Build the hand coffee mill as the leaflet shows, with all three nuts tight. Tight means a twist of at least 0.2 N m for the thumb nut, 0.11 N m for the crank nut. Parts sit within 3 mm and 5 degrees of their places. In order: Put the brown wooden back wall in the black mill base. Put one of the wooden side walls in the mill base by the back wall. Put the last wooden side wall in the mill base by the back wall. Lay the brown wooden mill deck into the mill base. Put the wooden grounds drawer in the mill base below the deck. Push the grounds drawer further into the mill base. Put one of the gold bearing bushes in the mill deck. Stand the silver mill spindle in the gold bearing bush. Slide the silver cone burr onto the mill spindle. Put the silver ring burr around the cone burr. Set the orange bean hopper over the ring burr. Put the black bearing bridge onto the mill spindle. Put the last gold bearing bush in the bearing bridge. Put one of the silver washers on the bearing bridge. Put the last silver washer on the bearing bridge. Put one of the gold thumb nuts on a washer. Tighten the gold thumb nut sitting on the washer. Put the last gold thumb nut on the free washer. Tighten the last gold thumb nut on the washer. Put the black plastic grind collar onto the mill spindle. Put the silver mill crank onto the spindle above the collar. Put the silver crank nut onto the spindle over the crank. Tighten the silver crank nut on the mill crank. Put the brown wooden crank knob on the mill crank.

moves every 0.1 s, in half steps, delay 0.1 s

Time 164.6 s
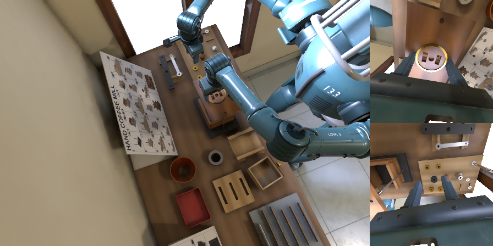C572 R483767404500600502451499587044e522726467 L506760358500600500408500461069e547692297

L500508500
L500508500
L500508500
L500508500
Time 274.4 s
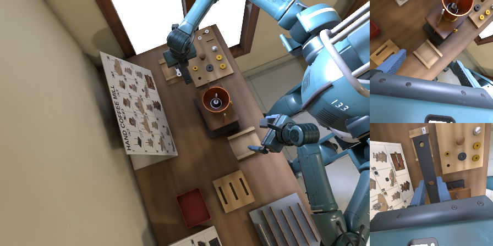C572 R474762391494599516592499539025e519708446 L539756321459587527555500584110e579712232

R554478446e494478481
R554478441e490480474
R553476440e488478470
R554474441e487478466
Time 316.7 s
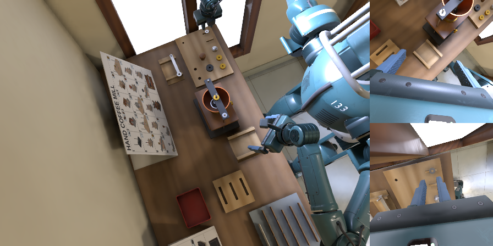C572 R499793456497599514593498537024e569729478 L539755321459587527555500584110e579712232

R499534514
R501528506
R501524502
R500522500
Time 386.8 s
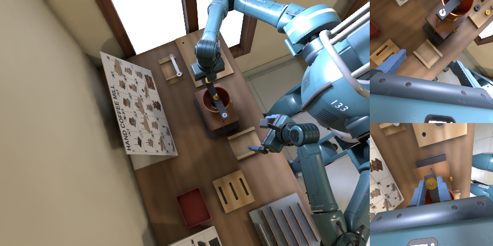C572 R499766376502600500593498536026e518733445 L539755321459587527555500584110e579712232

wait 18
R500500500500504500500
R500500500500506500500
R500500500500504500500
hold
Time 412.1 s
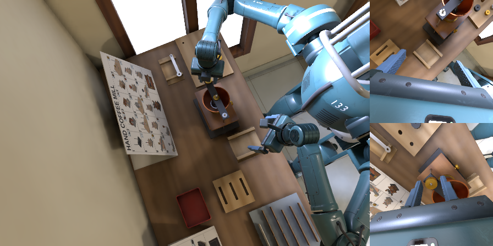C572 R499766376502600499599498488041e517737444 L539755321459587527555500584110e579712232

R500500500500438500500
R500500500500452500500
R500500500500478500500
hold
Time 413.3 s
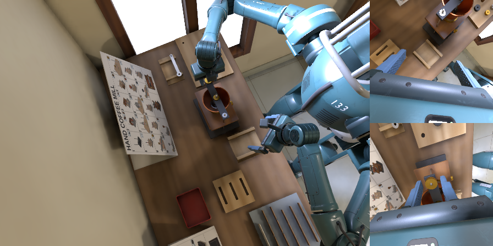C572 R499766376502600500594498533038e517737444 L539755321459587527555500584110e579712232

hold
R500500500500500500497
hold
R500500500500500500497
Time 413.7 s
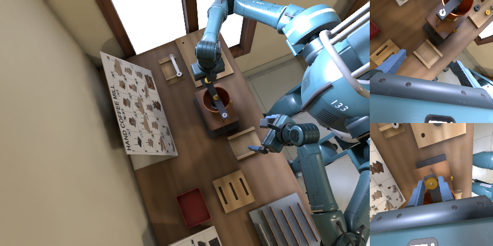C572 R499766376502600500594498533032e517737444 L539755321459587527555500584110e579712232

hold
R500500500500500500497
hold
R500500500500500500497
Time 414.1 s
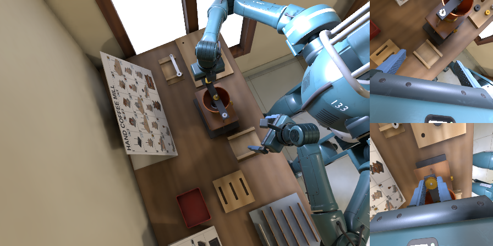C572 R499766376502600500594498533027e517737444 L539755321459587527555500584110e579712232

hold
R500500500500500500497
hold
hold
hold
R500500500500500500497
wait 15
R500500500500516500500
R500500500500544500500
R500500500500564500500
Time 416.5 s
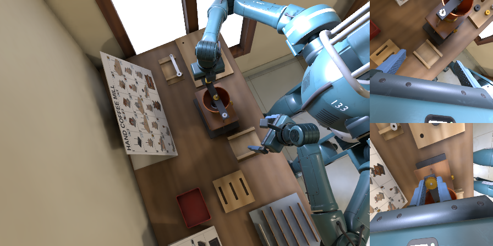C572 R499766376502600500597498524026e517737444 L539755321459587527555500584110e579712232

R500500500500570500500
R500500500500572500500
R500500500500572500500
R500500500500570500500
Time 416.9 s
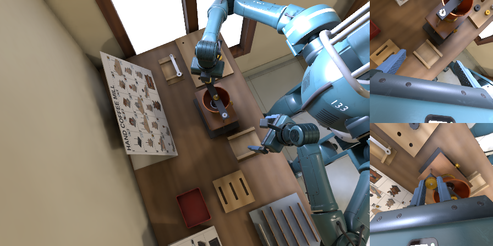C572 R498766376502600499596498471026e517737444 L539755321459587527555500584110e579712232

R500500500500570500500
R500500500500572500500
R500500500502572499500
R500500500502572499500
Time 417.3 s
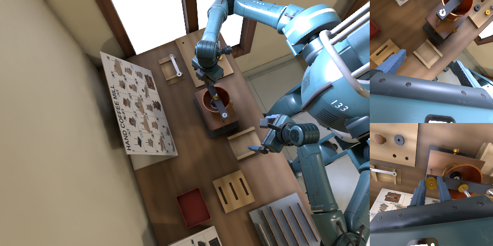C572 R498766376501600498568498426026e517738444 L539755321459587527555500584110e579712232

R500500500500570500500
R500500500500570500500
R500500500500572500500
R500500500500572500500
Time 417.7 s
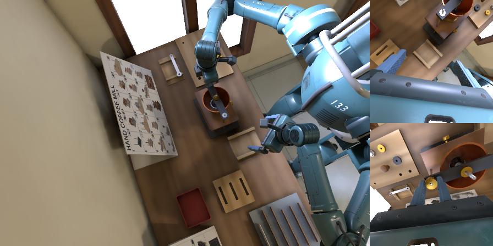C572 R498766376501600498521498402026e517738444 L539755321459587527555500584110e579712232

R500500500500556500500
R500500500500526500500
hold
hold
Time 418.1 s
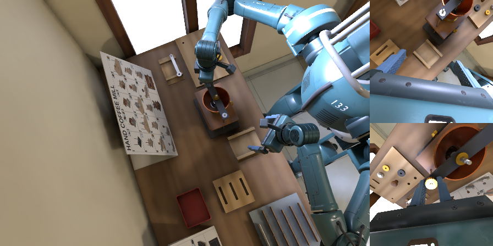C572 R498766376500600498489498401026e517738444 L539755321459587527555500584110e579712232

R500500500500500500515
hold
hold
hold
hold
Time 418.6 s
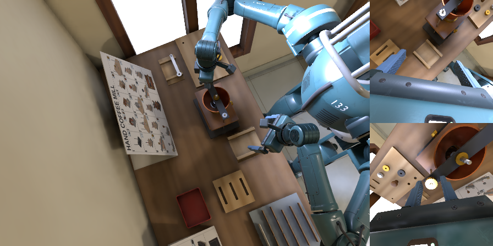C572 R498766376500600498489498401041e517738444 L539755321459587527555500584110e579712232

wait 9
R500500500500482500500e499492503
R500500500500464500503e500476507
R500498500500444500500e501458511
R500498500500428500495e501460511
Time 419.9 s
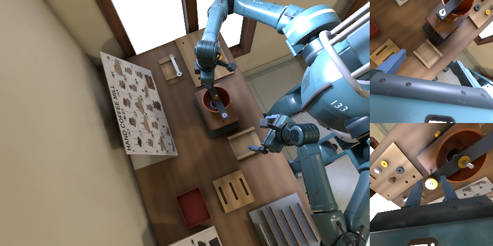C572 R498766376501600498502498400044e517736444 L539756321459587527555500584110e579712232

R500500500500420500500e501478506
R500502500500420500500
R500500500500418500500
R502500499500418500500
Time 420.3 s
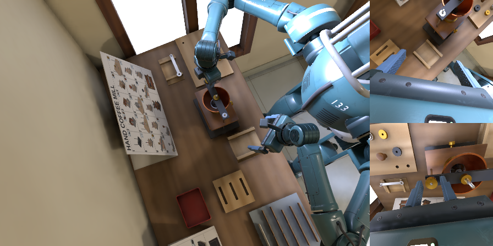C572 R498766376501600499556498417039e518731446 L539755321459587527555500584110e579711232

R500500500500420500500
R500500500500420500500
R500500500500420500500
R500500500500418500503
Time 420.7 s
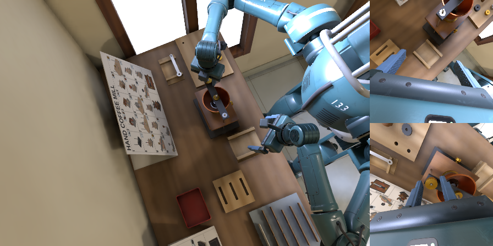C572 R498766376502600500593498464039e517731445 L539756321459587527555500584110e579711232

R500500500500418500500
R500500500500420500495
R500500500500420500500
R500500500500422500500
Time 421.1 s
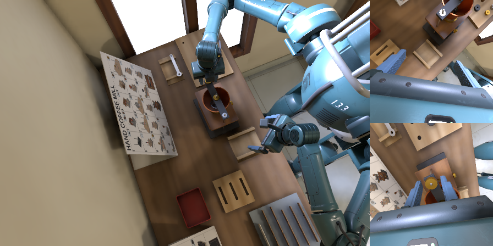C572 R499766376501600501597499524041e517731445 L539755321459587527555500584110e579711232

R500502500500438500500
R498502501500454500500
R498500501500476500500
hold
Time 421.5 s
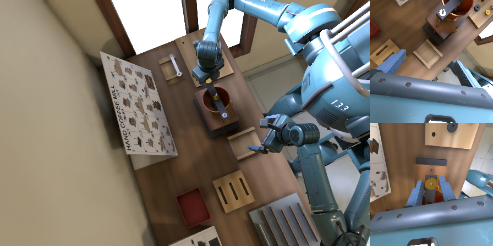C572 R499766376501600501575499567037e518732446 L539755321459587527555500584110e579711232

R500500500500500500500
hold
R500500500500500500492
hold
hold
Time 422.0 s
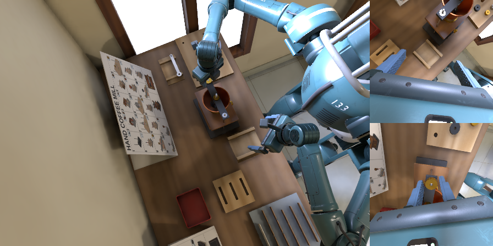C572 R498766376501600501573499569030e518732446 L539755321459587527555500584110e579711232

R500500500500500500492
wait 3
R500500500500500500492
hold
hold
R500500500500506500500
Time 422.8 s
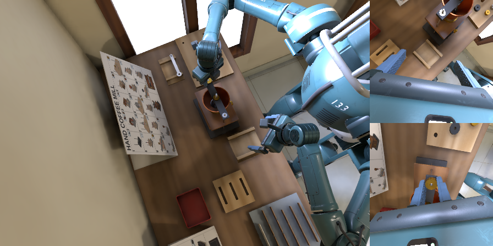C572 R498766376501600501573499569025e518732446 L539755321459587527555500584110e579711232

R500500500500514500500
R500500500500516500500
R500500500500516500500
R500500500500516500500
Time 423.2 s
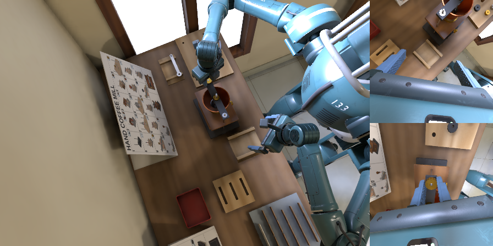C572 R498766376501600501578499563025e518732446 L539755321459587527555500584110e579711232

R500500500500516500500
R500500500500516500500e500492504
R500500500500516500500
R500500500500514500500
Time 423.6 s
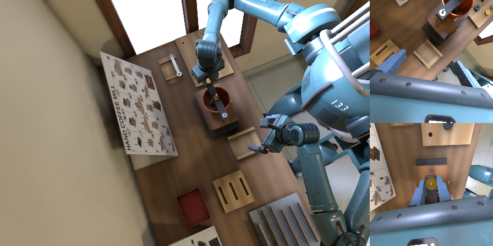C572 R498766376501600501585499553025e518731446 L539756321459587527555500584110e579712232

R500500500500514500500
R500498500500516500500
R500498500500516500500
R500498500500516500500
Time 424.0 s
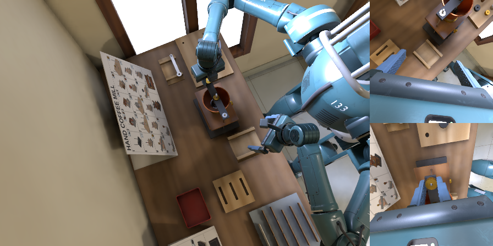C572 R499766376501600501590499543025e518731446 L539755321459587527555500584110e579712232

R500498500500516500500
R500498500500516500500
R500498500500516500500
R500498500500514500500
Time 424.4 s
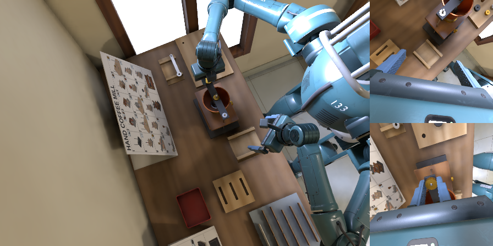C572 R499766376501600501595499532025e518731446 L539755321459587527555500584110e579712232

R500498500500514500500
R500498500500516500500
R500498500500516500500
R500498500500516500500
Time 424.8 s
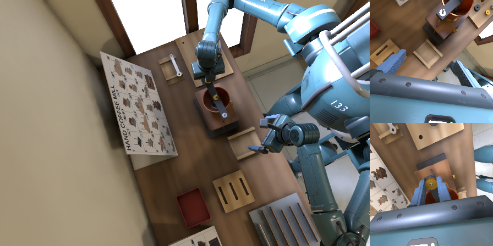C572 R499766376501600501598499521025e517731446 L539755321459587527555500584110e579712232

R500498500500516500500
R500498500500516500500
R500498500500516500500
R500498500500514500500
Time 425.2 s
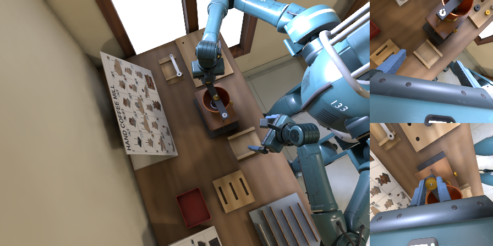C572 R499766376501600501600499509025e517731446 L539755321459587527555500584110e579712232

R500498500500514500500
R500498500500516500500
R503498501500516500500
R503498501500516500500
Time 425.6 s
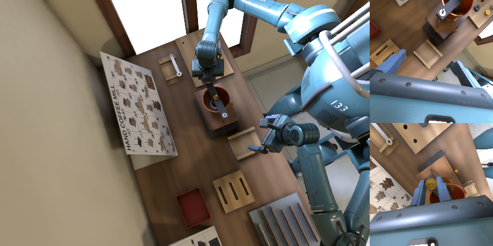C572 R499766376501600501600499497025e517731446 L539755321459587527555500584110e579712232

R503498501500516500500
R501498502500516500500
R501498502500514500500
R501498502500514500500
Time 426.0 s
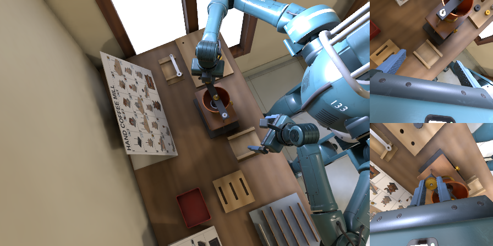C572 R499766376501600500599499485025e517731446 L539756321459587527555500584110e579712232

R501498502500516500500
R501500502500516500500
R501500502500516500500
R501500502500516500500
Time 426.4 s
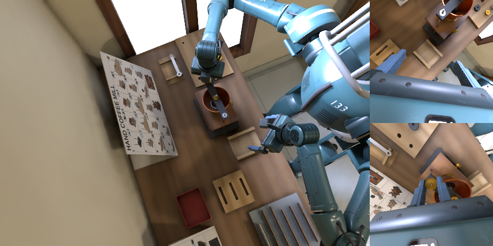C572 R499766376501600500597499474025e518731446 L539756321459587527555500584110e579712232

R500498500500516500500
R500500500500516500500
R500500500500516500500
R500500500500516500500
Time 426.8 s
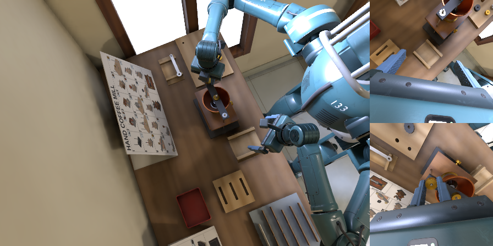C572 R498766376501600500593499462025e518731446 L539756321459587527555500584110e579712232

R500500500500516500500
R500500500500514500500
R500500500499514498500
hold
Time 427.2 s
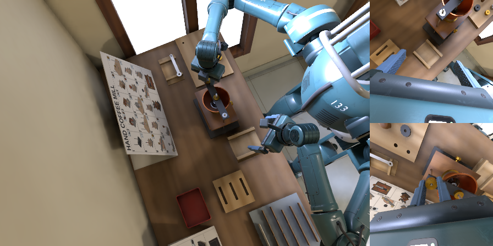C572 R498766376501600500588499452025e518731446 L539755321459587527555500584110e579712232

hold
R500500500500500500500
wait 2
R500500500500508500500
R500500500500514500500
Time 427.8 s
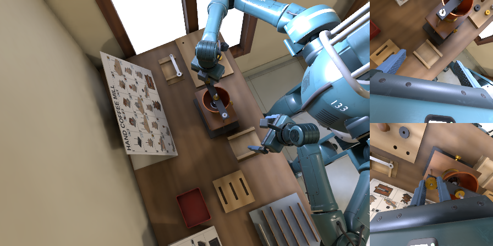C572 R498766376502600499586498449025e518731446 L539755321459587527555500584110e579712232

R500498500500516500500
R500498500500516500500
R500500500500516500500
R500500500500514500500
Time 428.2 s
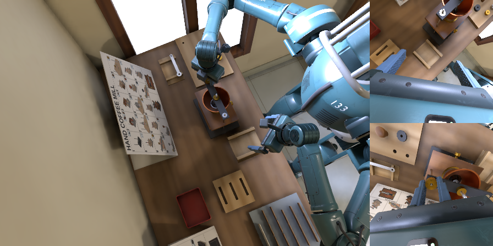C572 R498766376501600499579498439025e518731446 L539756321459587527555500584110e579712232

R500500500500514500500
R500500500500516500500
R500500500500516500500
R500498500500516500500
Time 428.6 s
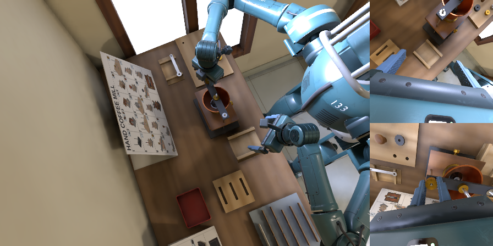C572 R498766376501600499572498431025e518731446 L539755321459587527555500584110e579712232

R500498500500516500500
R500500500500516500500
R500500500500516500500
R500500500500516500500
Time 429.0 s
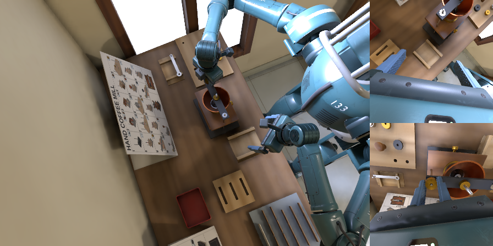C572 R498766376501600499563498422025e518731446 L539755321459587527555500584110e579712232

R500498500500516500500
R500498500500514500500
R500498500500514500500
R500498500500516500500
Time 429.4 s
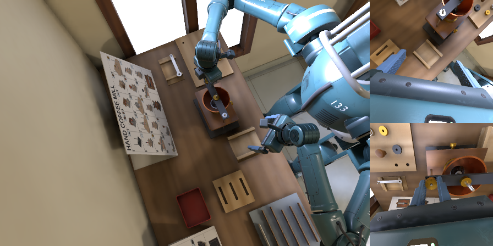C572 R498766376501600499554498416025e518732446 L539756321459587527555500584110e579712232

R500498500500516500500
R500498500500516500500
R500498500500516500500
R500498500500516500500
